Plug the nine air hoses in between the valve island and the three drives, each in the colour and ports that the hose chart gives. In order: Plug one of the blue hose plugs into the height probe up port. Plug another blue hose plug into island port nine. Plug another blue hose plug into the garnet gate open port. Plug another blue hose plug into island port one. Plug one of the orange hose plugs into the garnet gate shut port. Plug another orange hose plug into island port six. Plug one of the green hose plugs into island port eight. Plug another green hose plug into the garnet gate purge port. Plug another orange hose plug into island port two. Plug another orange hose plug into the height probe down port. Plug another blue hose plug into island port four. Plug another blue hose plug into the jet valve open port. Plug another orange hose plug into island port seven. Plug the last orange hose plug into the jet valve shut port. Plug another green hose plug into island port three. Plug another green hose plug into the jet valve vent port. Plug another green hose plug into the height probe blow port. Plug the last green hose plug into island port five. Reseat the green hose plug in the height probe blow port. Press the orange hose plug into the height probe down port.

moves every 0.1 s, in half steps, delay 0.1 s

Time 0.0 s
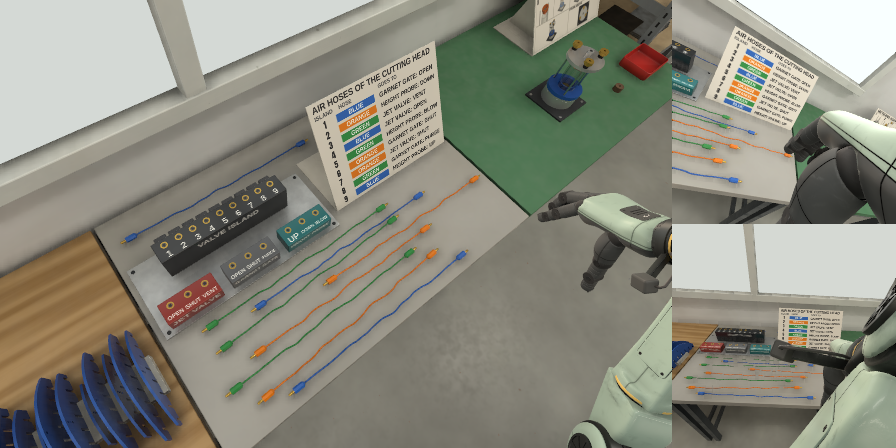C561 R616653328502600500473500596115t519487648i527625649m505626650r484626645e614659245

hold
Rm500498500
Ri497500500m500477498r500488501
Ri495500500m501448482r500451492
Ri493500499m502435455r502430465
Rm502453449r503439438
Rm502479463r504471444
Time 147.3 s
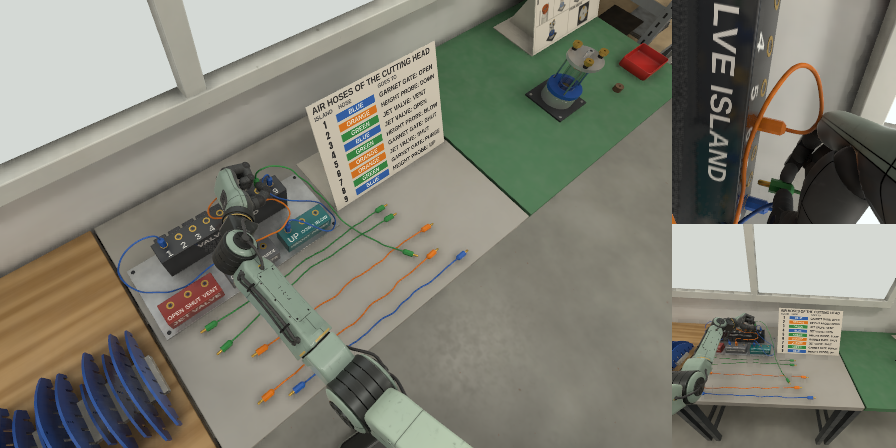C561 R470705392551542575420489559002t522540629i525567630m508554577r487552568e526682271

R499514502t501508497i501493497
R500512500t501509496i501491496
R500512500t501511495i501490495
R501512503t502512495i502489494
R501514503t503513494i503488493
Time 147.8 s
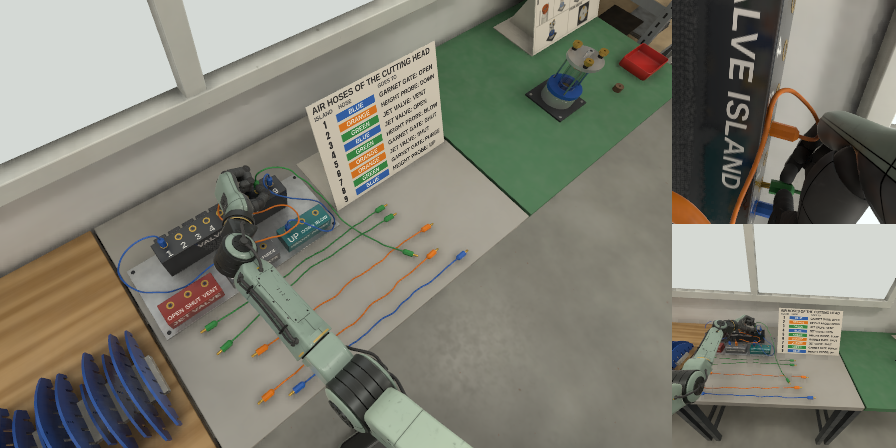C561 R469708393550542576420488559001t521540629i525567631m508554576r487552567e526681271

Rt503515493i503487492
hold
Ri499487492
hold
hold
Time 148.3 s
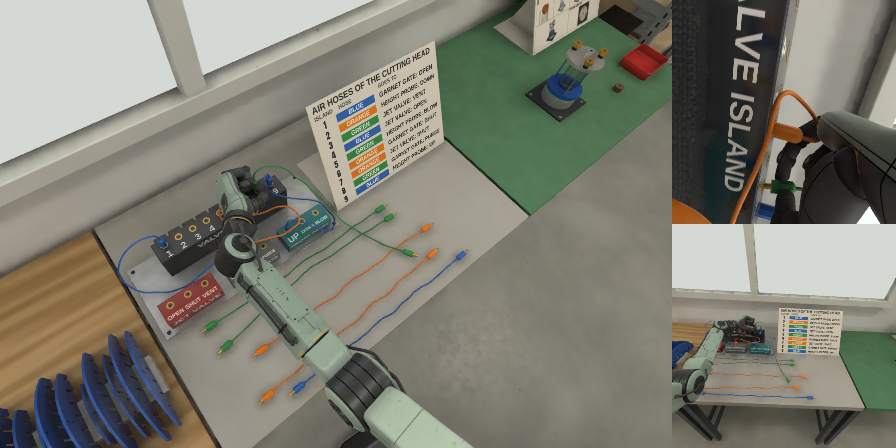C561 R469709393550542576421488559000t519541629i531566631m508554576r487552567e526681272

Rt506514493
hold
R504506498
R508506496
R509506494
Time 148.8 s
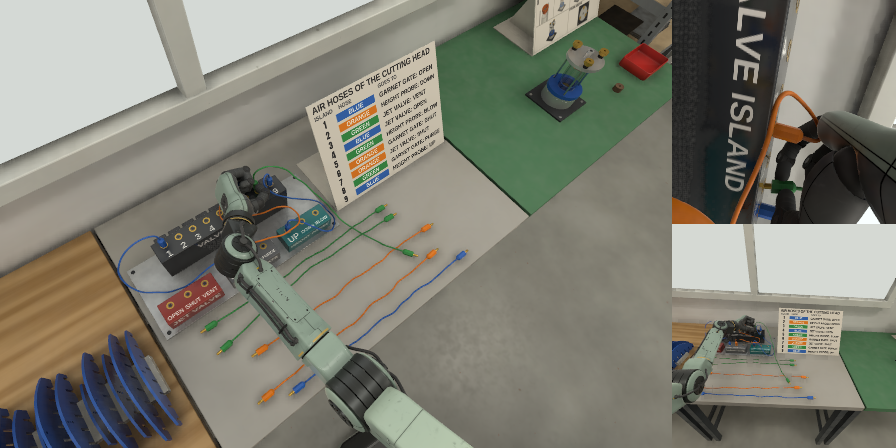C561 R469709393550542576420488559000t519541629i531566631m508554576r487552567e526681271

R509508494t507513493i497486491
R508512496
R504512498
R502510501i502487493
hold
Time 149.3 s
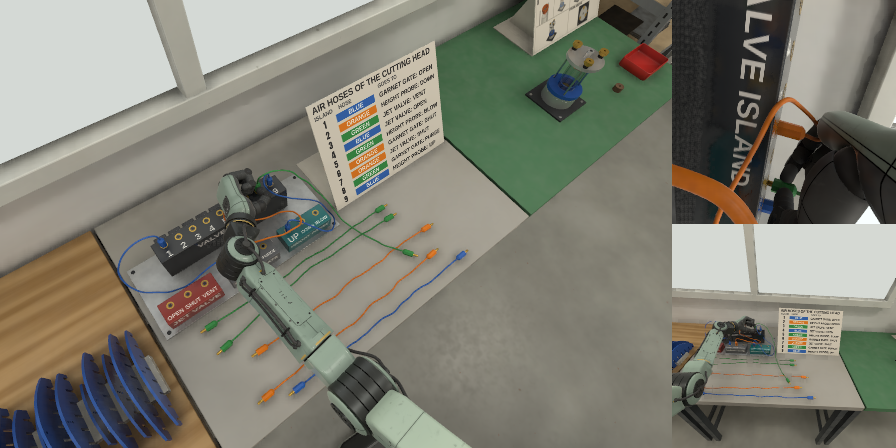C561 R470709392550542576420488559000t522541628i524567631m508554576r487552567e527683270

hold
R502506501t503510495i502490494
R503502502t501504498i501496498
R502496504t500499500i500501500
R504488505
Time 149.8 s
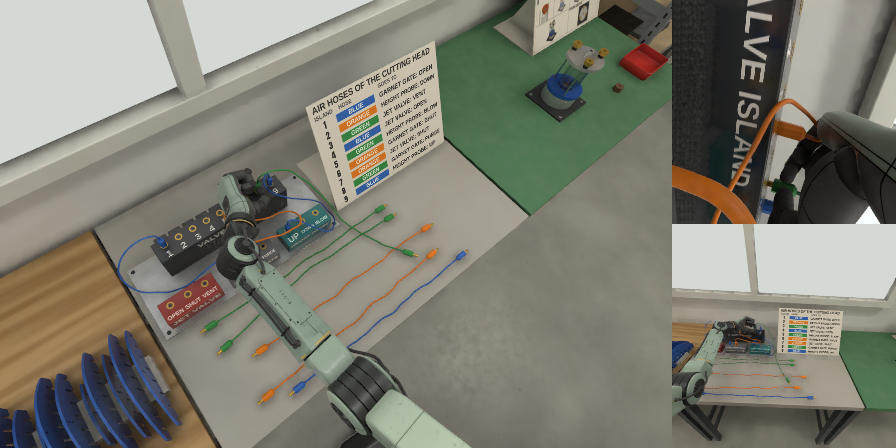C561 R470709392550542576420488559001t522540628i525567632m508554576r487552567e527683270

R506480506t500499500i500501500
R507478504t500499500i500501500
R505476503t500497500i500503500
R503480502t500494500i499507499m500499504r500499504
R502488501i499508499m500499507r500498506
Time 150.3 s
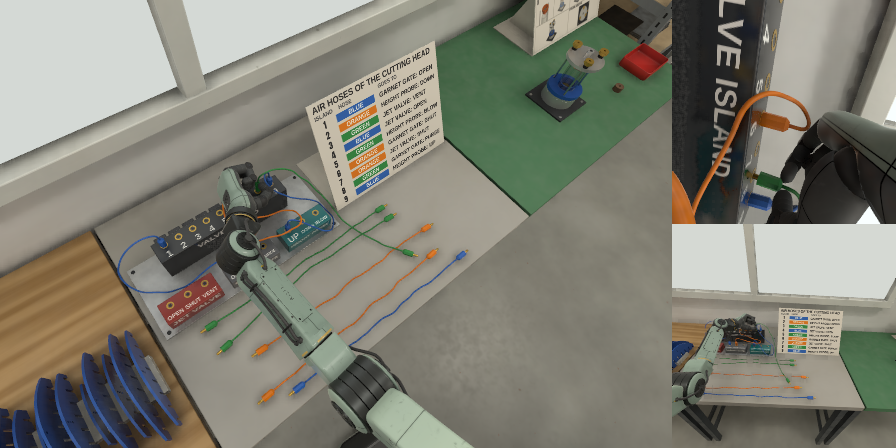C561 R471704393550541576420489559007t522537629i524571632m508553576r487551568e528683271

Rt500498500i499504499m500500507r500499506
Rt500502500m500500507r500499507
Rt500504500m500500507r500499506
Rr500498505
Rr500499503
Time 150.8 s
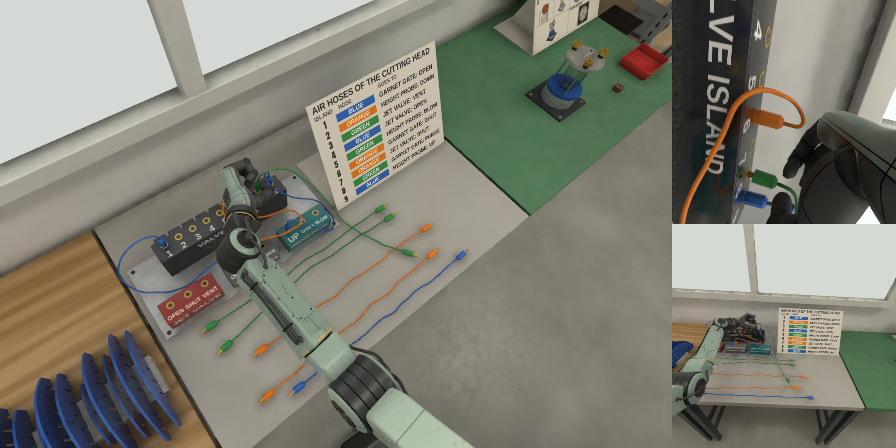C561 R471704393551541576420489559009t522536629i523576631m508553587r487549578e528683271

Rt500499500i500499500m500500502
R499500502t500502500i501496500
R499498504t500503500i501495500
R501500503t500504500i501495500
Rt500503500i500495500
R500504500t500503500
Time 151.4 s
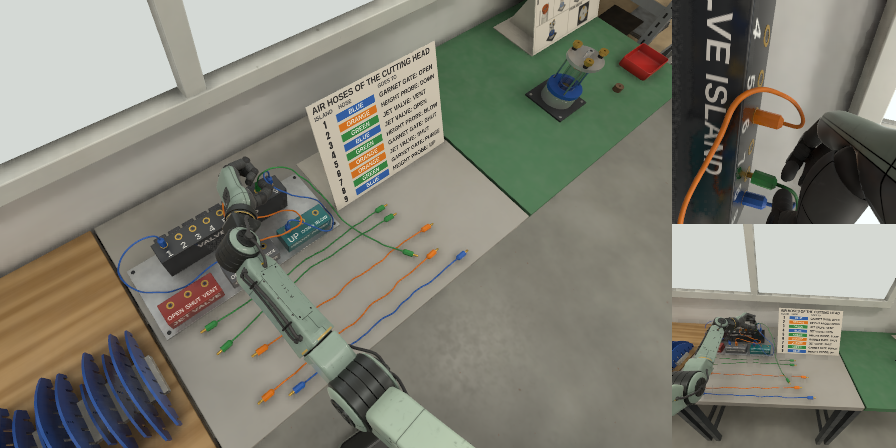C561 R471704394551541576420489559002t522540629i525570631m508552590r487548580e527682271

Rt500503500
R498502499t500504500
R498502499t500500499i500499499
R498506499t500503498i501495498m500500498r500500498
R497512498t501506496i502491496m500499496r500500496
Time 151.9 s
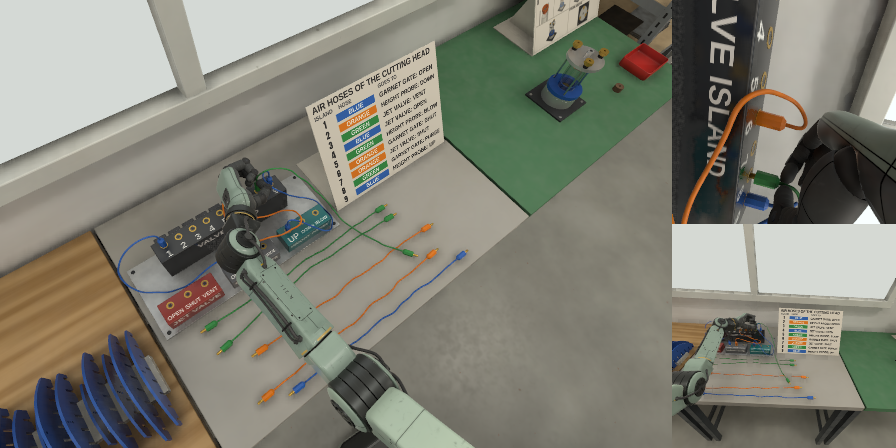C561 R471704394551541576420488559000t522543628i525567630m508552590r487548580e527682271

R498516499t502508496i502491496
R500522500t501508497m500500496r500500496
R502526501t501506498i500495498m500500496r500500497
R502528501t501502499i500497499m500500496r500500497
R502526501m500500496r500501497
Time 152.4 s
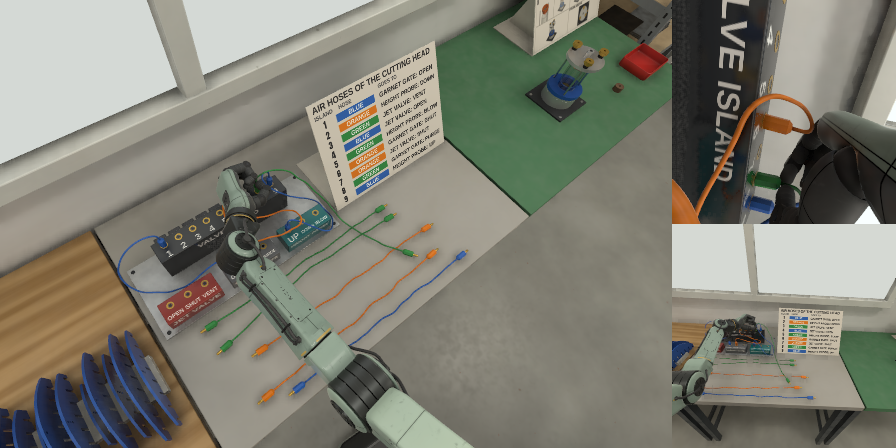C561 R470706394550541576420488559000t521544628i525565630m508552583r487548573e527682272

Rt502503499
R503512499m500501497r500501498
R501502498r500501498
R500498500t502502500m500501498
Ri500498500
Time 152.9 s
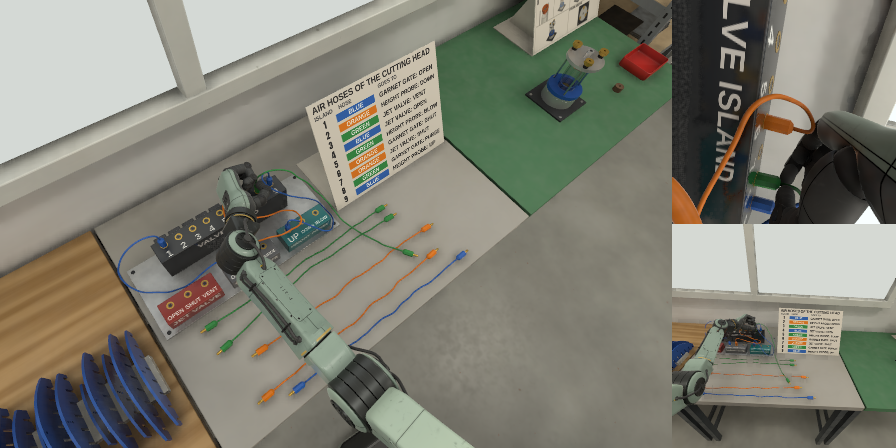C561 R470706393550542576420488559000t521544628i525565630m508553579r487550570e527682271

Rt501501500m500500501r500500501
Ri500499500m500500503r500500502
Rr500499503
R500500500t501500500i500501500m500500503r500499503
R500496500t501496500i499507500m500500503r500499505
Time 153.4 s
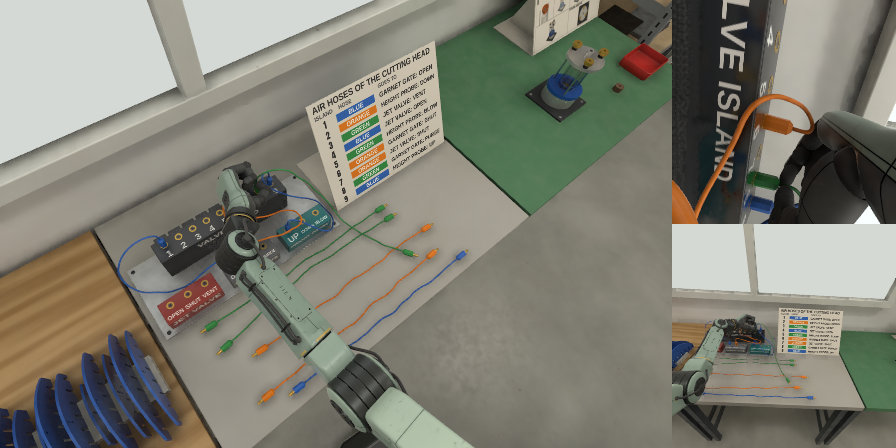C561 R470706393550542576420488559000t522544629i525565630m508553581r487550572e527682271

R497484493t501492501i499512500r500499506
R491468484t500491501i498512500m500500503r500499506
R487448479500502500500t500494500
R488428478500506500500m499499506
R511430466499512502500t500500499
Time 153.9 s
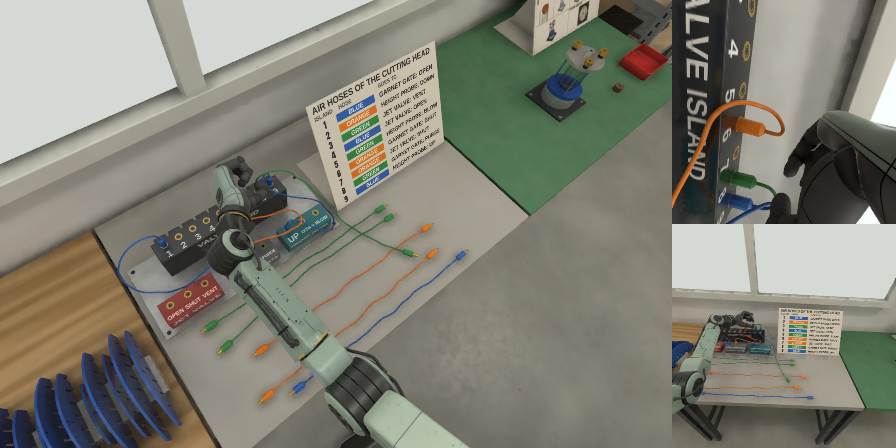C561 R468695389552541575421488561012t522534629i523578630m508553586r487548580e525682270

R542448451499516502500
R561468442499520502500
R570480439498522503500
R573492438496524502500
R574498437497526501500
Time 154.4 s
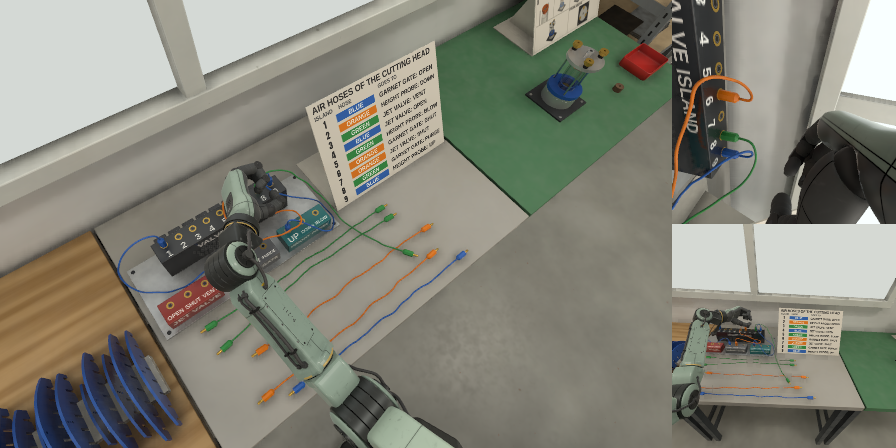C561 R482686375561545566432487572011t522535628i523579630m507552590r487548580e529689263

R576502438497528501500
R579506440497528501500
R581508444499530502500
R582512447498530503500
R583520455496530502500
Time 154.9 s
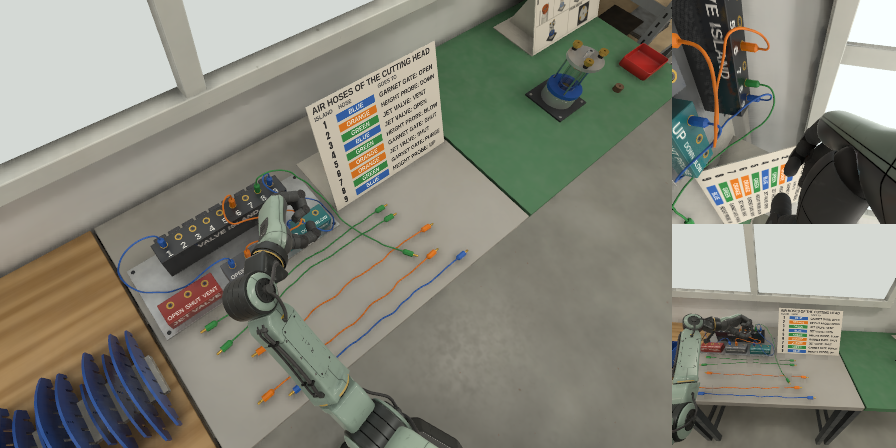C561 R504687357573548549451487586011t522535628i523579630m507552590r487548580e536699255

R588526466496532502500
R591532479496532502500
R591538494496530502500
R590542505496530502500
R588546513496530502500
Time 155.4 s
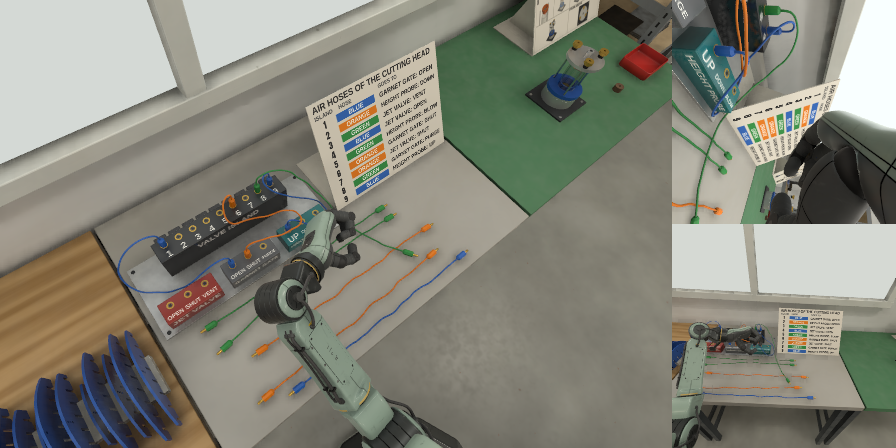C561 R529696350582552526476489597011t522535628i523579630m507552590r487548580e544704252

R585550521499528502500
R583550527499526502500
R580552528498524503500
R578554528498522503500
R574556526499518502500
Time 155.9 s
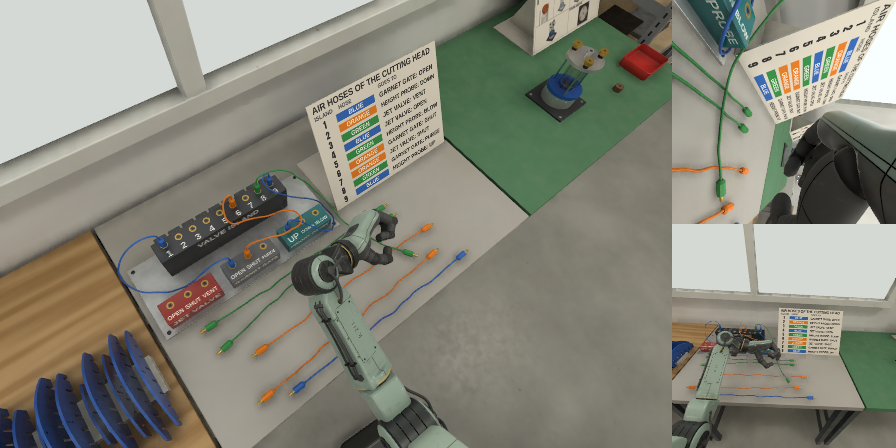C561 R553710355584554503502491600011t522535628i523579630m507552590r487548580e552705256

R569556523499516502500
R558556518499514502500
R543554512501510503500
R524550507501506503500
R509544504
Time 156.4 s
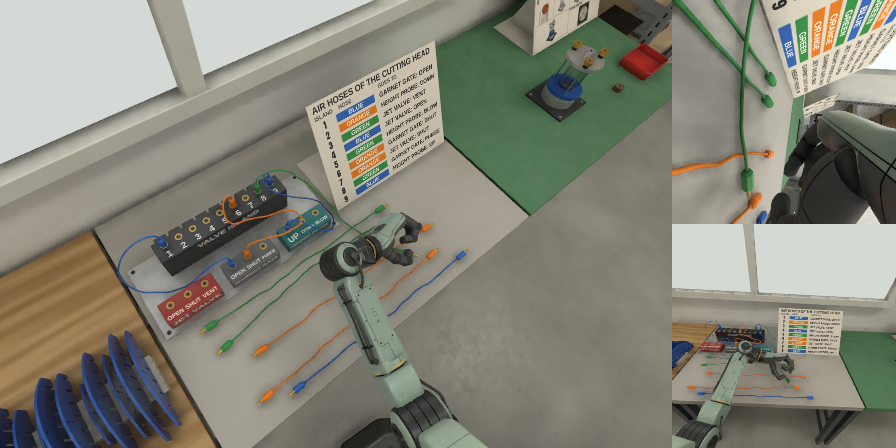C561 R568726360582556491516492598011t522535628i523579630m507552590r487548580e558706259

R502528501500500500500
R500512500
hold
hold
R502512501
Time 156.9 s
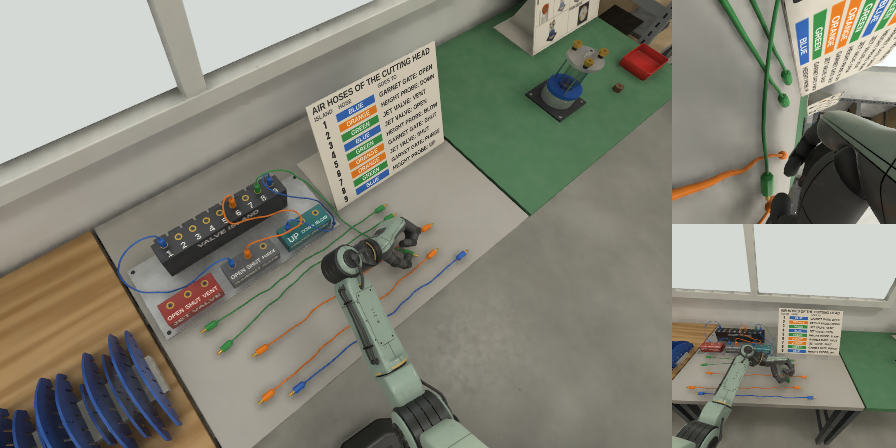C561 R569731360582556490517492598011t522535628i523579630m507552590r487548580e558706259

R502524501t500501500i500499500
R502526501t500505498i501495498m500501498r500500498
R502520501t500501500i500499500m500501500r500501500
R501512498t500504499i500496499m500500499r500500499
Rt500498501i500500501m500500501r500500501
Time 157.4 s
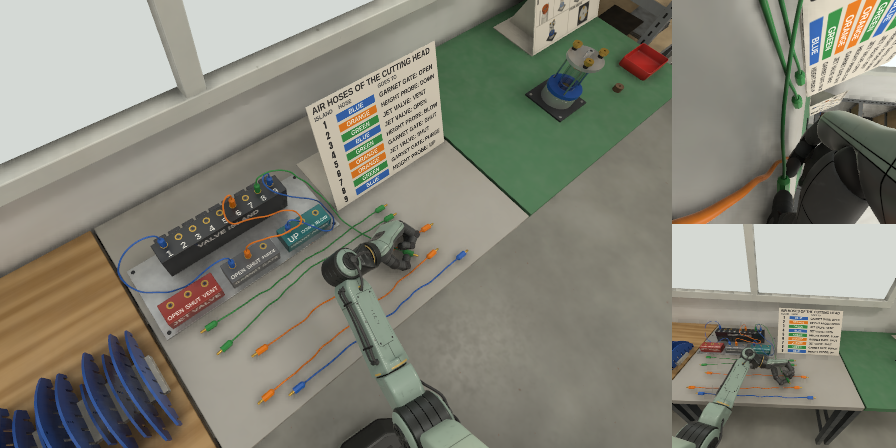C561 R569736361582556490517492598007t522538627i524576630m508553589r487549579e559706259

Rt501499501i500498500
Rt501497502i500501501
Rt501498502i500499501
Rt501502501i500496500
R502504501t501503501i500495500
Ri501494500
Rt501503501i501495500
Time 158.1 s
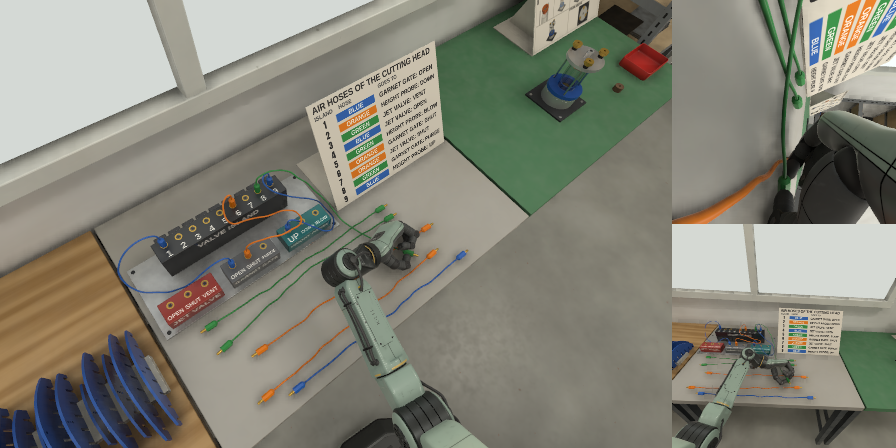C561 R569736361582556490517492598004t521539628i524573631m508552589r487548580e559706259

Ri501494500
Rt501499500i500498499
Rt501503498i501494497m500500498r500500498
Rt502506497i502492496m500500496r500500496
Rt502507497i502491496
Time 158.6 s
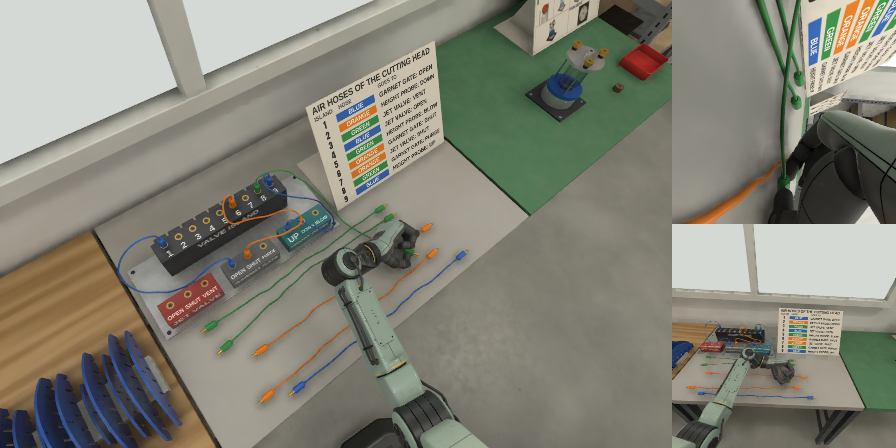C561 R569736361582556491517492598001t521541628i524570631m508552588r487548579e559706259

R498506499m500500496r500500496
Rm500500496r500500497
Rr500500497
Rm501500496r500501497
R498502499
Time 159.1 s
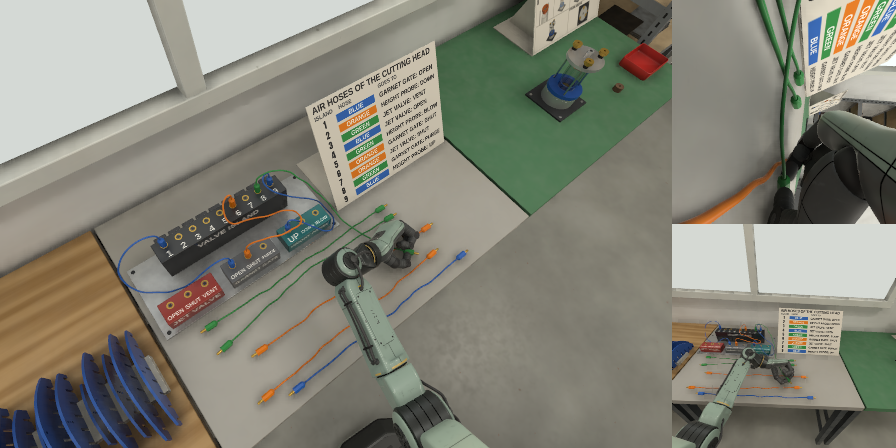C561 R569736361582556491517492598000t522542628i525570631m508553582r487548573e559706259

R498496499m500500496r500501497
R500486500
R500476500t501506498i501493497m500501497r500501497
R500466500t501504498i500496498m500501498
R499464502t501503499m500501499r500502499
